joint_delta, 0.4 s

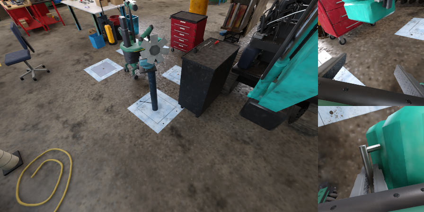R joints 3 58 46 110 91 -43 10, 476 35 276, 28 1 -96, 96 1 28, 11. L joints 102 80 16 124 55 40 -36, 296 294 230, 75 -52 -40, -66 -64 -40, 110. Torso joints 296. Base. Camera -1383 -2464 1703, 40 51 -76, 75 -66 -4

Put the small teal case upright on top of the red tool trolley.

R487483488525443500570489 L501500499501499501499500 B506498498
